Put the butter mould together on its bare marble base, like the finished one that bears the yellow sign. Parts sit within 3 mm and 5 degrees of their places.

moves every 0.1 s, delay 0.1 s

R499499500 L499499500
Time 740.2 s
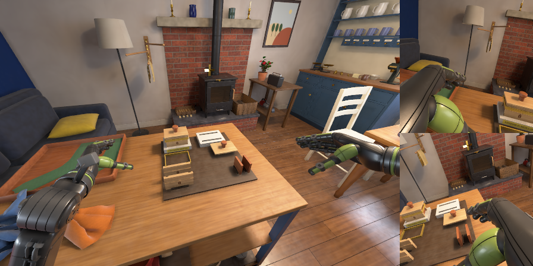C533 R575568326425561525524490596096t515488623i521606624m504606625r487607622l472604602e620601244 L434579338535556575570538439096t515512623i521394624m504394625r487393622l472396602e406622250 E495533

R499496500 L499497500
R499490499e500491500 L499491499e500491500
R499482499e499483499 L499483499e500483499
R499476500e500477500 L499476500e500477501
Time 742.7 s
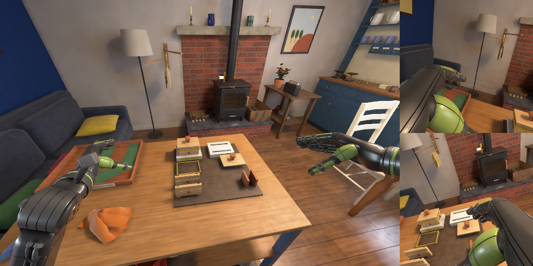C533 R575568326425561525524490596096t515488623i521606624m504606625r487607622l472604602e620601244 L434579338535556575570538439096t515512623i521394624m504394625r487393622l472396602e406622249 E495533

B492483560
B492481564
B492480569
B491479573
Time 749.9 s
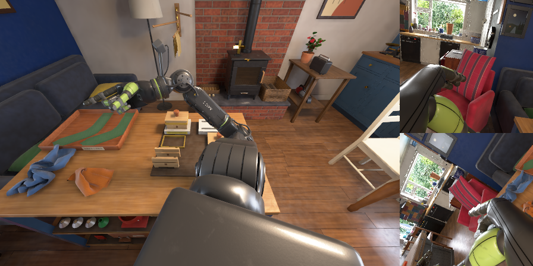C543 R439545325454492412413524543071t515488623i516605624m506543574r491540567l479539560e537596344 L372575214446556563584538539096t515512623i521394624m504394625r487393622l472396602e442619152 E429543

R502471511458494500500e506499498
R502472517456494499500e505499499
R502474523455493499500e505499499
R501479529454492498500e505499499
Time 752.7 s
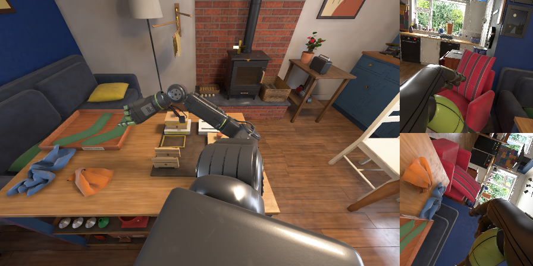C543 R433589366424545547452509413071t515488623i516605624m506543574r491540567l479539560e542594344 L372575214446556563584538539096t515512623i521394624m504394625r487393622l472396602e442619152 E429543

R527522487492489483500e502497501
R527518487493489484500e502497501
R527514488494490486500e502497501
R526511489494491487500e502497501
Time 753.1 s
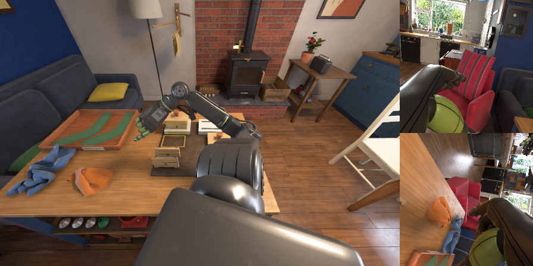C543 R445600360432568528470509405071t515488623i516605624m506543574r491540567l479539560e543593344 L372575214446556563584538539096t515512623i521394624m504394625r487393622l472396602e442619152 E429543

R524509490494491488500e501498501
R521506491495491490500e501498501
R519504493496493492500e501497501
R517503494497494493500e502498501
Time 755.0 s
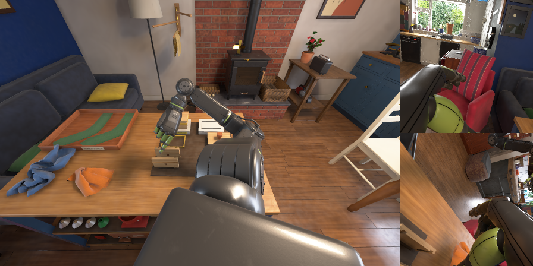C543 R464607352450587503495500400071t515488623i516605624m506543574r491540567l479539560e545592344 L372575214446556563584538539096t515512623i521394624m504394625r487393622l472396602e442619152 E429543

R501518498t500511501i500490501
R500528499t500511501i500489501
R500534499t500513500i500486500
R500530499t500511500i500487500
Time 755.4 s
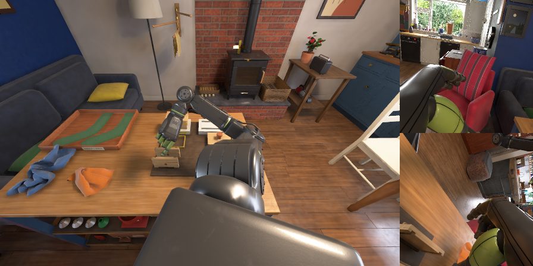C543 R464616352450587502495500400055t515498624i516595625m506543574r491540567l479539560e546595342 L372575214446556563584538539096t515512623i521394624m504394625r487393622l472396602e441619152 E429543

R501521499500500500500t500513500i500487500
R501510499t500514500i500487500
Rt500512500i500488500
Rt500510500i500493500
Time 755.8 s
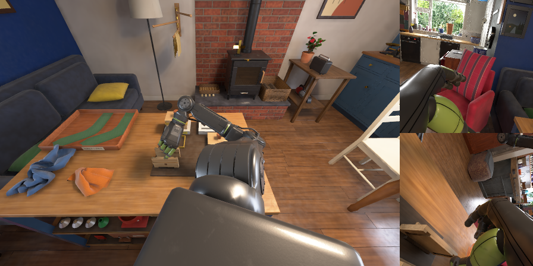C543 R464624352450586502495500400032t515514624i516578625m506543574r491540567l479539560e546598339 L372575214446556563584538539096t515512623i521394624m504394625r487393622l472396602e441619152 E429543

Rt500508500i500496500
Rt500502500i500497500
Rt500503500i499497500
Rt500504499i500494499r499500499l500500499
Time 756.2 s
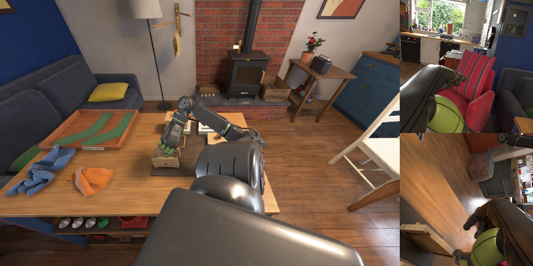C543 R464624352450587502495500400021t515522624i516572625m506543574r491540567l479539560e546598339 L372575214446556563584538539096t515512623i521394624m504394625r487393622l472396602e441619152 E429543

R500501499t500501500i500499500
R501507500500499500500t501508499i501492499m500501499r500500498l500500499
R501513501t500501500i499500500m500501500r501500500l500500501
R499520502500499500500t500499500i499502500r500500501l500500501
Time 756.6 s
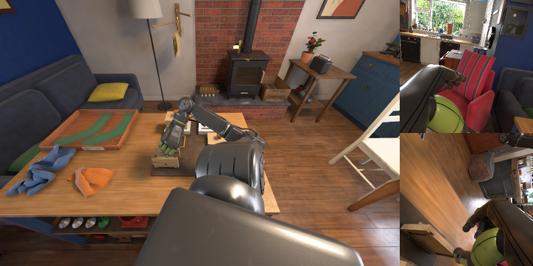C543 R465627352450587502496500400013t516527624i516567625m506543573r490540565l479539559e546598339 L372575214446556563584538539096t515512623i521394624m504394625r487393622l472396602e442619152 E429543

R495523502m500500501r500500501
R492521501
R491516499
R493512499
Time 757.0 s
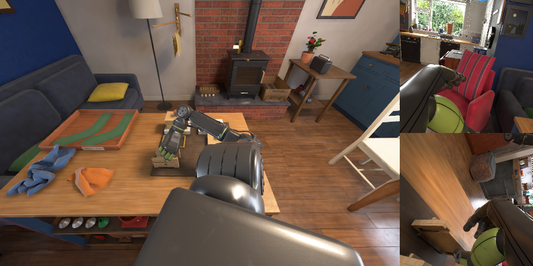C543 R462636353450587501497499400018t515524624i515570625m506544574r490540566l478539560e544601338 L372575214446556563584538539096t515512623i521394624m504394625r487393622l472396602e442619152 E429543

R495507499
R498502499
hold
Rt500502500i500499500
Rt500505500i500496500
hold
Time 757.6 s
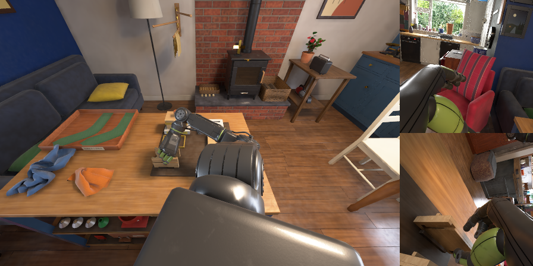C543 R460639353450587501497500400018t515524624i515570625m506544574r490540566l478539560e542602338 L372575214446556563584538539096t515512623i521394624m504394625r487393622l472396602e442619152 E429543

Rt500504500i500496500
Rt500503500i500496500
Rt500503500i500496500
Rt500503500i500496500
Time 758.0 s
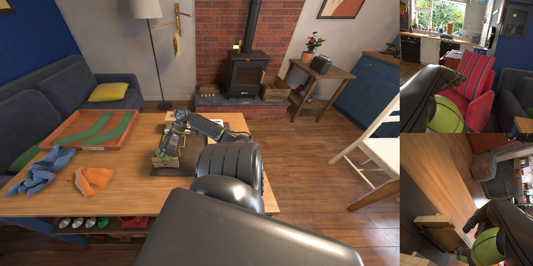C543 R460639353450587501497500400010t515529624i515566625m506544574r490540566l478539560e542602338 L372575214446556563584538539096t515512623i521394624m504394625r487393622l472396602e442619152 E429543

Rt500503500i500496500
Rt499503500i500496500
R500499499t499503500i500496500
Rt500503500i501496500
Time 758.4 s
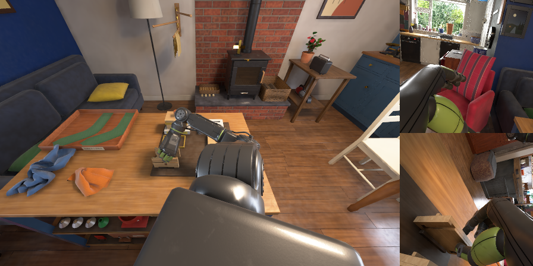C543 R460639353450587501497500400004t515533624i516561625m506544574r490540566l478539560e542602338 L372575214446556563584538539096t515512623i521394624m504394625r487393622l472396602e442619152 E429543

Rt500504500i500496500
Rt500501500i500499500
Rt501505498i501494498m500500499r500500499l501500499
Rt501510496i502489496m500500497r500500497l501500497
Rt501512496i502488496
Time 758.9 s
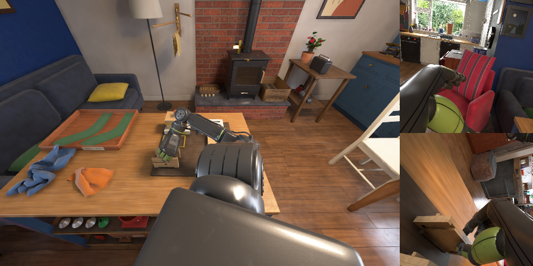C543 R460639353450587501497500400001t515535624i516559626m506544574r490540566l479539560e542602338 L372575214446556563584538539096t515512623i521394624m504394625r487393622l472396602e441619152 E429543

Rt501512496i502488496m500500497r500500497l501500497
R501495499m500500497r500500497l501500497
R501489499m500500497r500500497
R500483499m500500497r500500497l500500498
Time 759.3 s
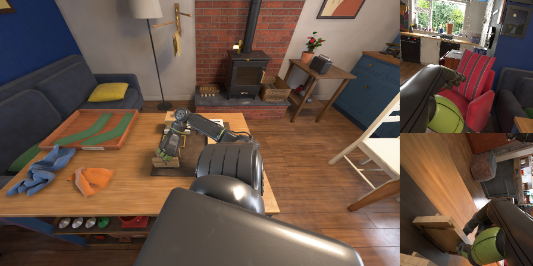C543 R460639353450587501497500400000t515535624i516557625m506544570r490540562l479539556e542602338 L372575214446556563584538539096t515512623i521394624m504394625r487393622l472396602e442619152 E429543

R500479498m500500497r500500497l500500498
R500481498
R500485499m500500497r500501498l500501498
R500490499
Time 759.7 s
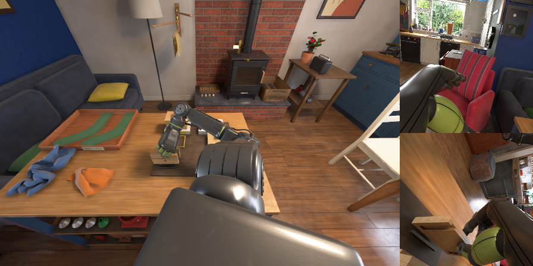C543 R460631353450587501497500400000t515535624i516557625m506544567r491540559l479539553e543600339 L372575214446556563584538539096t515512623i521394624m504394625r487393622l472396602e442619152 E429543

Rm500500497r499501498
hold
Rm500501498r499501499l500501499
R501498499
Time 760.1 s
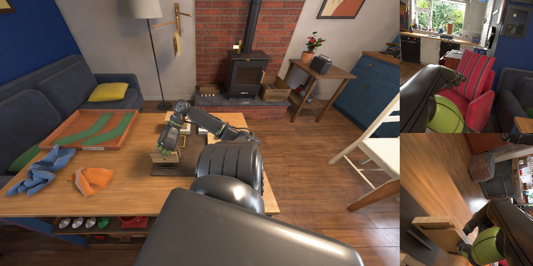C543 R460629353450587501497500400000t515535624i516557625m506544563r490541557l479540552e542599340 L372575214446556563584538539096t515512623i521394624m504394625r487393622l472396602e442619152 E429543

R501492499
R502483500500501500500r500502499e503493504
R504474503500506500500
R507467508500511500500
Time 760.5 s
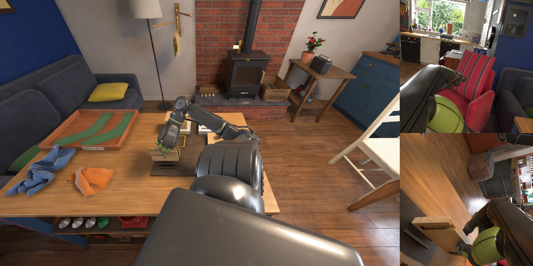C543 R461625354450587502495500400001t515535624i516557625m506545563r490542556l478541551e543598341 L372575214446556563584538539096t515512623i521394624m504394625r487393622l472396602e442619152 E429543

R511469511500515501500
R512475514500518501500
R513482515499519501500
R512486515500519501500
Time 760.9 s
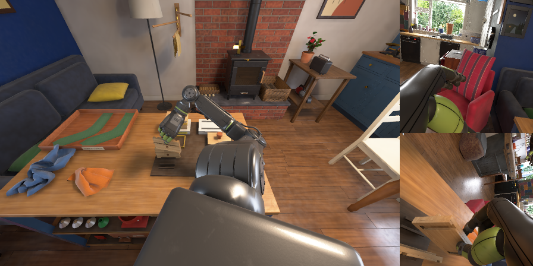C543 R465613360451586514471499404001t515535624i516557625m506545563r490543556l478541551e547597339 L372575214446556563584538539096t515512623i521394624m504394625r487393622l472396602e441619152 E429543

R512490515500519500500
R512492515500519500500
R512493515500519501500
R512495515500519501500
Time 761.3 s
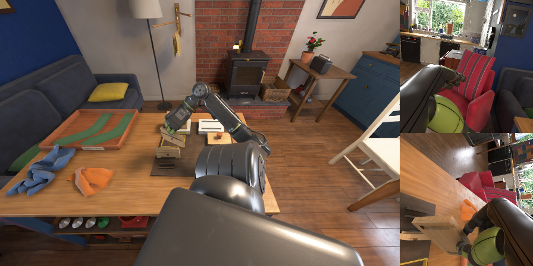C543 R470609368457586527445499416001t515535624i516557625m506545563r490543556l478541551e550599335 L372575214446556563584538539096t515512623i521394624m504394625r487393622l472396602e441619152 E429543

R512496515501520501500
R512497515501520500500
R511497515500519500500
R511498516500519501500
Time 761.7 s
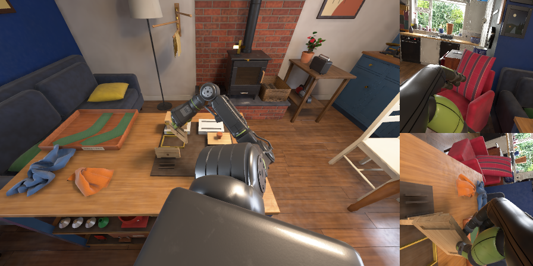C543 R476608376466585539423498436001t515536624i516557625m506545563r490543556l478541551e553602330 L372575214446556563584538539096t515512623i521394624m504394625r487393622l472396602e441619152 E429543

R511499516501519501500
R511499515501519500500t502512497
R511499515501519500500
R511500516501519500500
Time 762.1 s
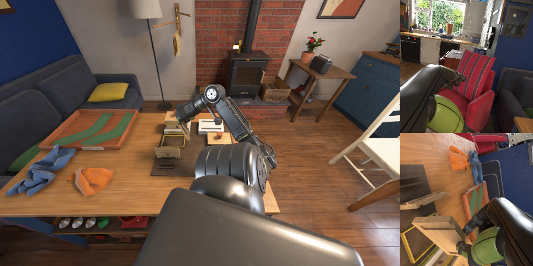C543 R481608383478585548408498461001t515536624i516557625m506545563r490543556l478541551e554605327 L372575214446556563584538539096t515512623i521394624m504394625r487393622l472396602e441619152 E429543

R511501516501519501500
R511502516500519501500
R511502516501519500500
R511501516501520500500
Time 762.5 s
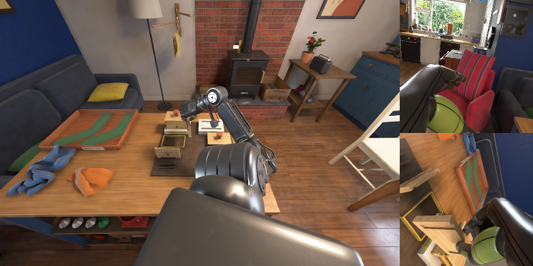C543 R486609391492585553401497489001t515536624i516558625m506545563r490543556l478541551e554606324 L372575214446556563584538539096t515512623i521394624m504394625r487393622l472396602e441619152 E429543

R511502516501520500500
R510502517501519500500
R510503516501519500500
R511503517501519500500
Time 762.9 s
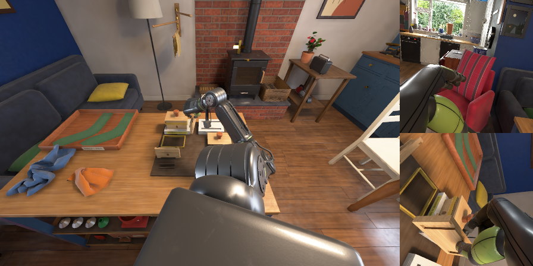C543 R492611399507584554402497518001t515536624i516558625m506545563r490543556l478541551e553608323 L372575214446556563584538539096t515512623i521394624m504394625r487393622l472396602e441619152 E429543

R511504517501519500500
R510504517501519500500
R510503517501519500500
R511504517501519499500
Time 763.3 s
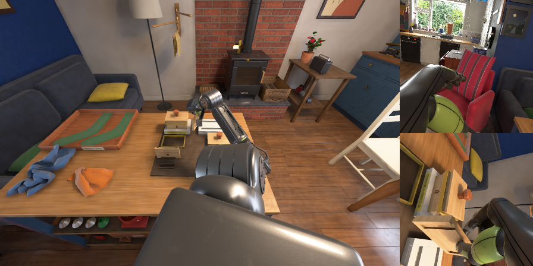C543 R497613407522584550411496546001t515536624i516558625m506545563r490543556l478541551e550609324 L372575214446556563584538539096t515512623i521394624m504394625r487393622l472396602e441619152 E429543

R511504517501520499500
R511505517501520500500
R511505517501519500500
R511505517501519499500
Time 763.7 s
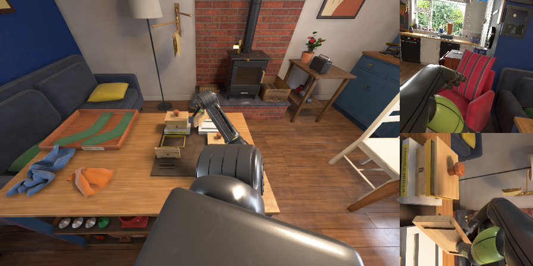C543 R503616415536583542429496570001t515536624i516558625m506545563r490543556l478541551e545610327 L372575214446556563584538539096t515512623i521394624m504394625r487393622l472396602e441619152 E429543

R511505517501519499500
R511506517501519499500
R511506518501519499500
R511506518501519500500
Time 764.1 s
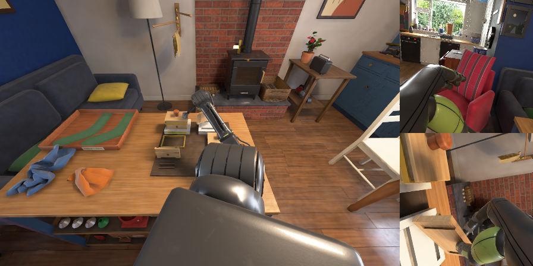C543 R508619423548582530452496588001t515536624i516558625m506545563r490543556l478541551e539610332 L372575214446556563584538539096t515512623i521394624m504394625r487393622l472396602e441619152 E429543

R512506518501519500500
R512507518501519499500
R511508517501518499500
R510508515500517500500
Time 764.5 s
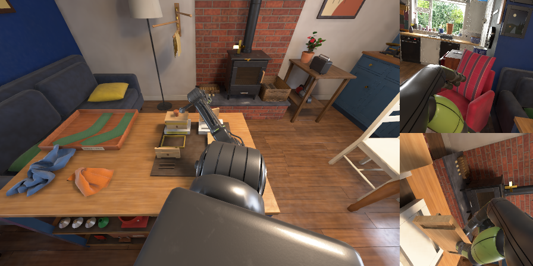C543 R513623431556582516479495598001t515536624i516558625m506545563r490543556l478541551e531607338 L372575213446556563584538539096t515512623i521394624m504394625r487393622l472396602e442619152 E429543

R509506513500514500500
R508505511501512499500
R507506508501510499500
R505507506500507500500
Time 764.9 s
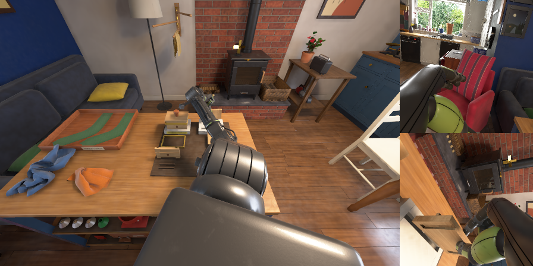C543 R517626436558581504500495600001t515536624i516558625m506545563r490543556l478541551e524602343 L372575213446556563584538539096t515512623i521394624m504394625r487393622l472396602e442619152 E429543

R503504503500504500500
hold
R501498499501500500500
hold
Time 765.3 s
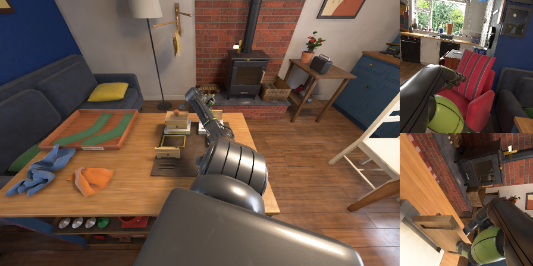C543 R518628438559581501505495600001t516536624i516558625m506545563r490543556l478541551e521600345 L372575213446556563584538539096t515512623i521394624m504394625r487393622l472396602e442619152 E429543

hold
R499499498500500499500
R497500497500499498500
R495501496500499498500
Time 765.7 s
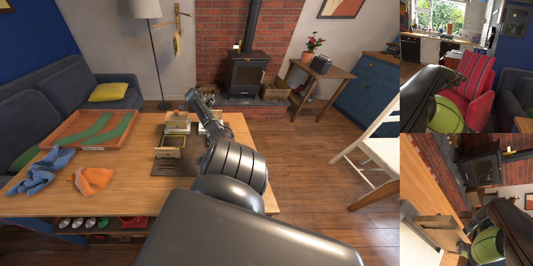C543 R518628438559580501505495600001t516536624i516558625m506545563r490543556l478541551e521601345 L372575213446556563584538539096t515512623i521394624m504394625r487393622l472396602e442619152 E429543

R495500496499499497500
R497499497
hold
hold
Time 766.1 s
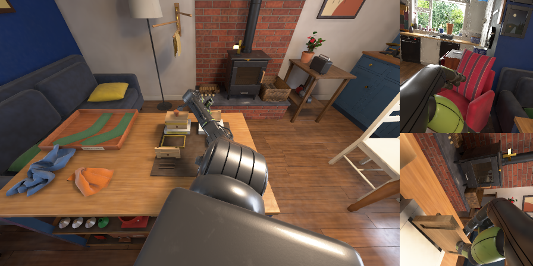C543 R516629437562579501504496600001t516536624i516558625m506545563r490543556l478541551e520601345 L372575213446556563584538539096t515512623i521394624m504394625r487393622l472396602e442619152 E429543

hold
R500500499
R500502499
R499503499
R498503498
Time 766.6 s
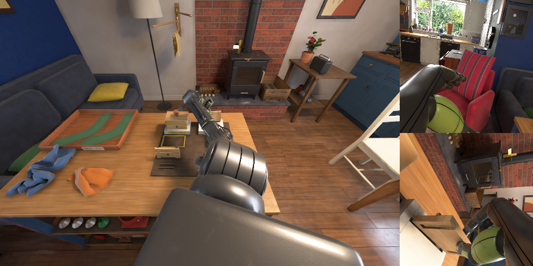C543 R516630437562579501504495600001t516536624i516558625m506545563r490543556l478541551e520601345 L372575213446556563584538539096t515512623i521394624m504394625r487393622l472396602e442619152 E429543

R499503498
R500502499
R500502499500500501500
R501501498500500502500
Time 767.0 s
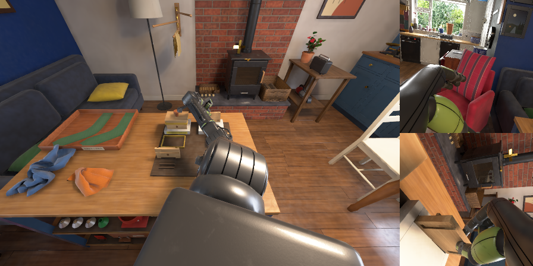C543 R515632437562579501503496600001t516536624i516558625m506545563r490543556l478541551e520602345 L372575213446556563584538539096t515512623i521394624m504394625r487393622l472396602e442619152 E429543

hold
R502499499501499502500
hold
R502499499500500502500
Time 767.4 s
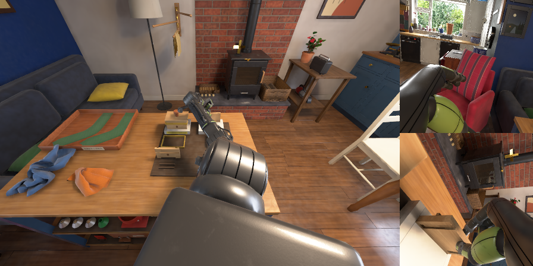C543 R516633437559580502503495600001t516536624i516558625m506545563r490543556l478541551e520602344 L372575213446556563584538539096t515512623i521394624m504394625r487393622l472396602e442619152 E429543

R502499499
R502499499500500502500
R502500499500500502500
R502500498500500502500
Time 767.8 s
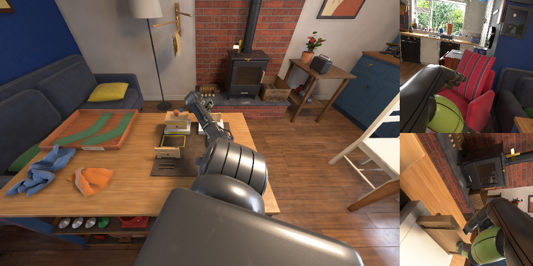C543 R516633437557582502503496600001t516536624i516558625m506545563r490543556l478541551e521602344 L372575213446556563584538539096t515512623i521394624m504394625r487393622l472396602e442619152 E429543

R502500498
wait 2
Rt502508497i501492497
Rt500502499i500498499
Rt500498500i500502500
Rt500497500i500504500
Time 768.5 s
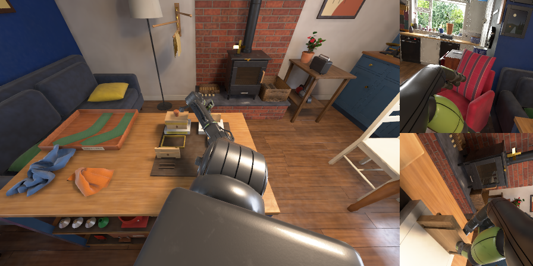C543 R516634437556583502503496600001t516535624i516558625m506545563r490543556l478541551e521603343 L372575213446556563584538539096t515512623i521394624m504394625r487393622l472396602e442619152 E429543

Rt500494500i499506500m500500501r500499501l500500501
Rt500489500i499511500m500499505r500498504l500500503
Ri499509500m500499504l500499503
Rt500494500m500499507r500499507l501498505
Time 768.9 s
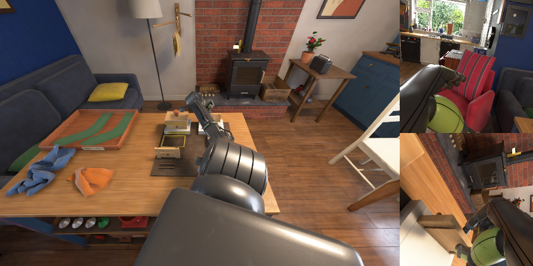C543 R516634437556583502503496600011t515529624i516565625m506545564r490542557l478541552e521603343 L372575213446556563584538539096t515512623i521394624m504394625r487393622l472396602e442619152 E429543

Rm500501504r500499505l500499503
Rm500500503r500499504l500500503
R500496499m500500502r500500502l500500502
R497489497500500501500m500500502r500500502
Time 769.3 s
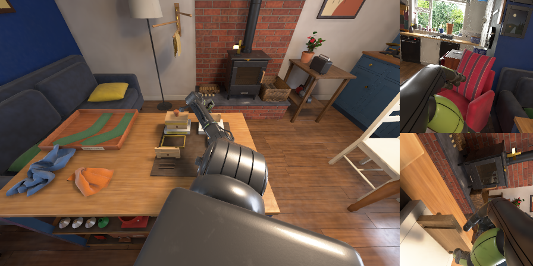C543 R516634437556583502503496600019t515523624i515571625m506544570r490540564l478540557e521603343 L372575213446556563584538539096t515512623i521394624m504394625r487393622l472396602e442619152 E429543

R493482492500500503500m500500502
R487480480500500508500m500500502l501500501
R481483469500500514500m500500502
R478486463500500517500
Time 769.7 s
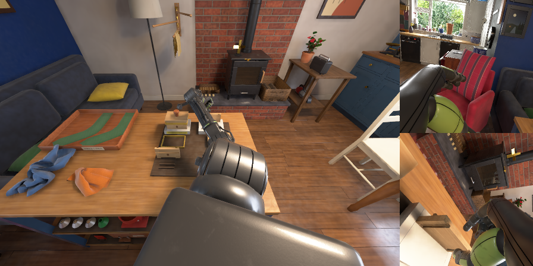C543 R513628433551586502503496600019t515523624i515571625m506544572r490540566l478540558e522604342 L372575213446556563584538539096t515512623i521394624m504394625r487393622l472396602e442619152 E429543

R478490461500500517500m500500501l500499501
R478492461500500517500
R478494460499500518500
R478495460499500518500
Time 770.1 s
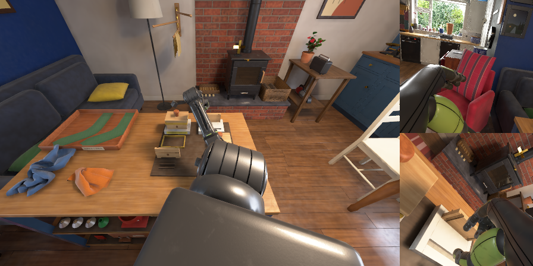C543 R502624417528596503504496600019t515523624i515571625m506544574r490540566l479539560e521613333 L372575214446556563584538539096t515512623i521394624m504394625r487393622l472396602e442619152 E429543

R478496460499500517500e491517476
R477497460499500517500e490516474
R477498460499500518500e488517471
R477498460499500518500
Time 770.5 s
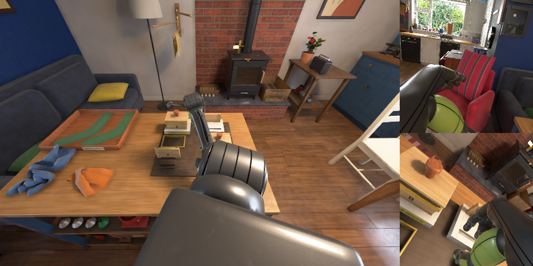C543 R491623400502600503504497600019t515523624i515571625m506544574r490540566l479539560e517622322 L372575214446556563584538539096t515512623i521394624m504394625r487393622l472396602e442619152 E429543

R477499461499500518500
R477501461500500518500e490514464
R477502462500500517500e506512464
R477504464500500516500e517509466
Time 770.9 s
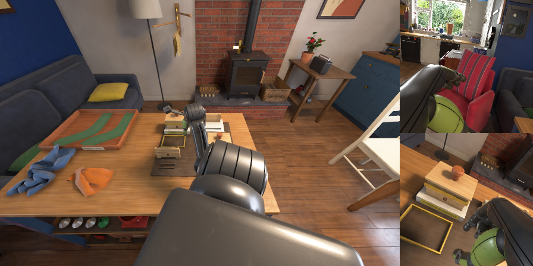C543 R480622383475597502505499600019t515523624i515571625m506544574r490540566l479539560e511629307 L372575214446556563584538539096t515512623i521394624m504394625r487393622l472396602e442619152 E429543

R480506468500499515500e520506469
R484508477499499511500e520503476
R489507487499500507500e516500486
R494504494e509500494
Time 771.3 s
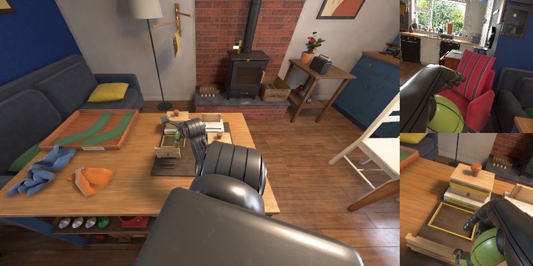C543 R470625370456590502504500600019t515523624i515571625m506544574r490540566l479539560e519631295 L372575214446556563584538539096t515512623i521394624m504394625r487393622l472396602e442619152 E429543

hold
hold
hold
hold
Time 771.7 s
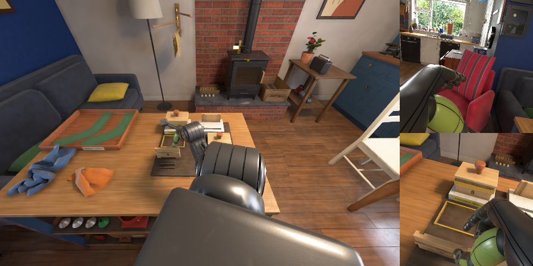C543 R469626369453588502505500600019t515523624i515571625m506544574r490540566l479539560e521632293 L372575214446556563584538539096t515512623i521394624m504394625r487393622l472396602e442619152 E429543

R501499500
R501499501
R501500501
hold
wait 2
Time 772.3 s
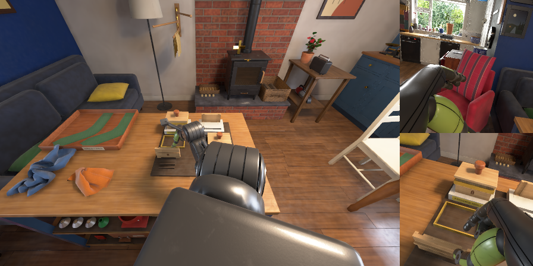C543 R469626369453588502505500600019t515523624i515571625m506544574r490540566l479539560e521631293 L372575214446556563584538539096t515512623i521394624m504394625r487393622l472396602e442619152 E429543

R496504500e507499501
R491511500e514498502
R486517500500499500500e518497503
R483521500e518496505
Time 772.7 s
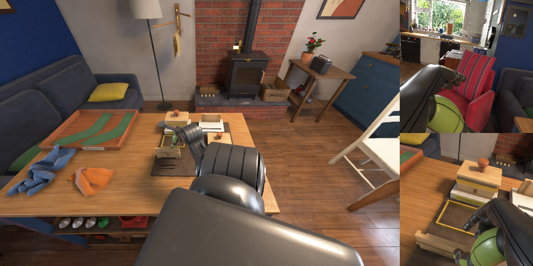C543 R466630369453588502504500600019t515523624i515571625m506544574r490540566l479539560e524631294 L372575214446556563584538539096t515512623i521394624m504394625r487393622l472396602e442619152 E429543

R484520500e516496506
R487518500e513497506
R491513500e510497505
R495509500e507498504
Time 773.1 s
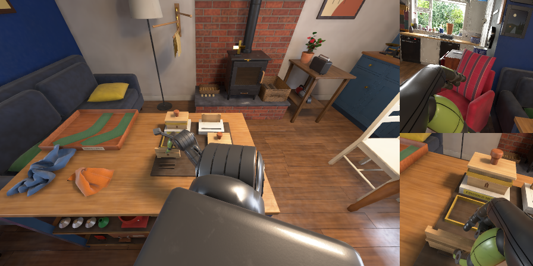C543 R459638369453588501504501600019t515523624i515571625m506544574r490540566l479539560e531629296 L372576214446556563584538539096t515512623i521394624m504394625r487393622l472396602e442619152 E429543

Re504499502
R500501499
hold
Rt500505500i500495500
hold
